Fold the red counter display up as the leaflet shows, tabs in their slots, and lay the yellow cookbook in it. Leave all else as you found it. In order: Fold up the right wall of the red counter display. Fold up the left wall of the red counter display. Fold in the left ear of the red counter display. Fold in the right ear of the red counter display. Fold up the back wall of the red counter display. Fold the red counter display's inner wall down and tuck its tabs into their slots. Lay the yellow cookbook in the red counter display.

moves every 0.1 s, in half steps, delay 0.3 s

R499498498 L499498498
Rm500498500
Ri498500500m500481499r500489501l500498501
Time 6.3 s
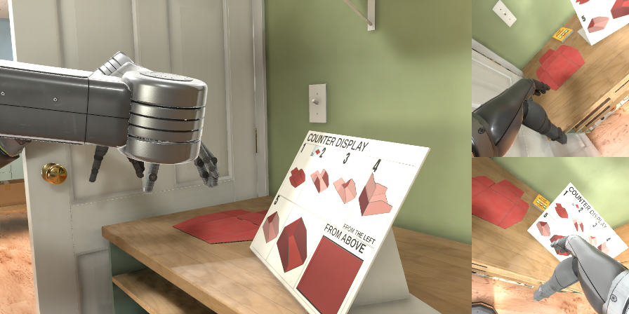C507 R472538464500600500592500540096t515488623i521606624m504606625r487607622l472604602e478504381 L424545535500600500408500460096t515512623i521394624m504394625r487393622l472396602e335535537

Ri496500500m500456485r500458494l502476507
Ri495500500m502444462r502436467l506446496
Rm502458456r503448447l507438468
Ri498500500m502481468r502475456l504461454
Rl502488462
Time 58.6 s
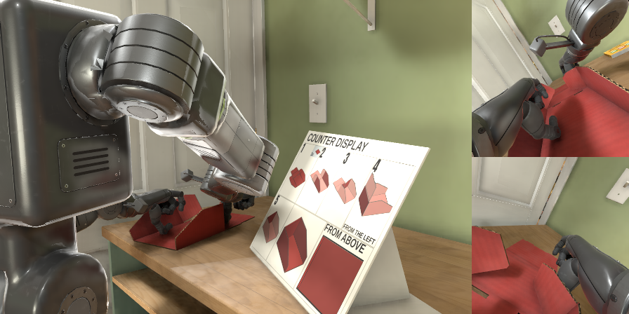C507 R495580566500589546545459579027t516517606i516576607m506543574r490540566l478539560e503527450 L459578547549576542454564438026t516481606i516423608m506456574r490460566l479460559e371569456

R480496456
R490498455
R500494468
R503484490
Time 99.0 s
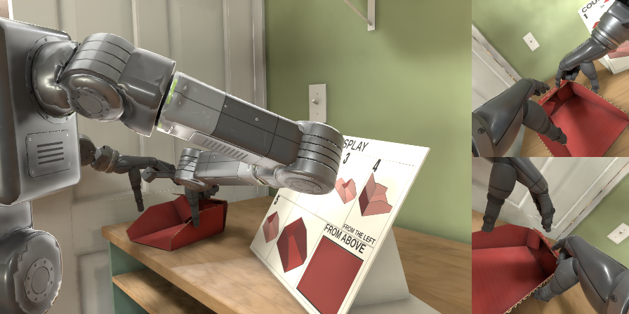C507 R475565529502588547502453588066t516491622i515599625m506544574r490540566l478539559e527523427 L451557535543589515423545455096t515512623i521394624m504394625r488393622l472396602e343557494

Ri500493502
hold
Rt501501501
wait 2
Ri501494501
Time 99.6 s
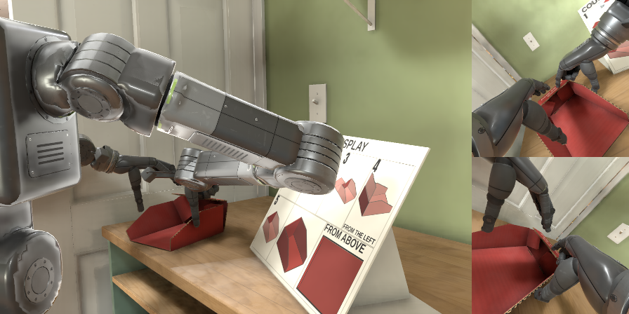C507 R475565529502588547502453588065t516491622i515598626m506544574r490540566l478539559e527523427 L451557535543589515423545455096t515512623i521394624m504394625r488393622l472396602e343557494

Rt502501500i501495501
Rt502501500
Ri500496501
Rt502502501
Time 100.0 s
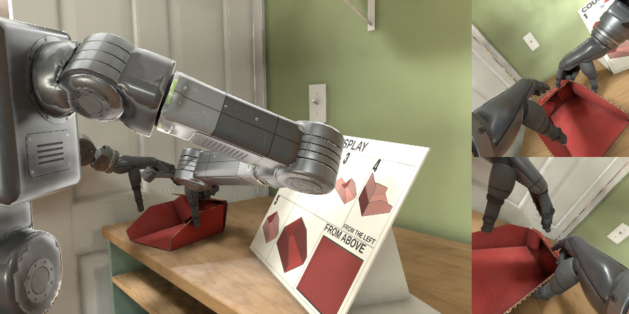C507 R475565529502588547502453588065t516491623i516598626m506544574r490540566l478539559e527523427 L451557535543589515423545455096t515512623i521394624m504394625r488393622l472396602e343557494

hold
Ri499495501
Rt502501500i499496501
hold
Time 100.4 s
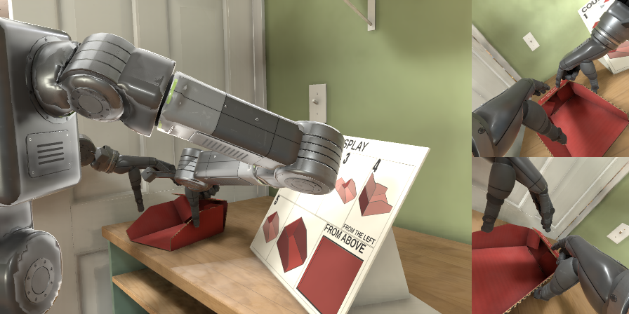C507 R475565529502588547502453588065t517491623i516599626m506544574r490540566l478539559e527523427 L451557535543589515423545455096t515512623i521394624m504394625r488393622l472396602e343557494

hold
Ri500495501
Ri500496501
Ri500496500
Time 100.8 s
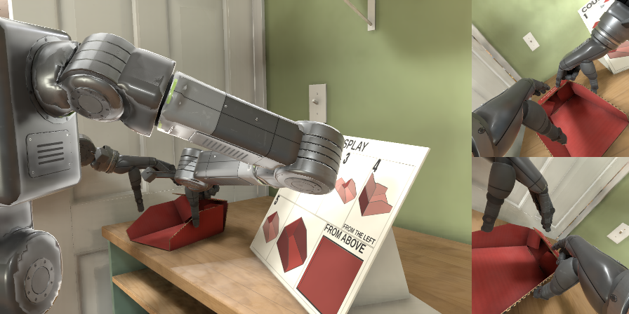C507 R475565529502588547502453588065t517492623i515600625m506544574r490540566l478539559e527523427 L451557535543589515423545455096t515512623i521394624m504394625r488393622l472396602e343557494

Ri500497500
hold
Rt501501500i500496501
Ri500495501
Ri500493502
Ri500492502
Ri500492502
Ri500491502
